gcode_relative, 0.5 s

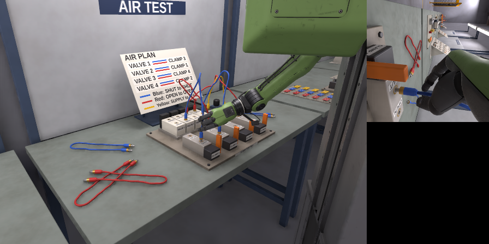R 279 -366 968, 82 -18 -55, 29 95 13, 0, tips 20 34 124, 21 62 126, 6 33 91, -11 44 113. Base. Camera 99 489 1361, 26 -88 -39, -96 -29 0

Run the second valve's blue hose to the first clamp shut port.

G91 G1 X1.0 Y0.1 Z-0.1 A0.0 B0.0 C-0.3 S0.3
M100 (thumb) 0.2 7.0 0.0
M100 (index) 0.0 -8.0 0.4
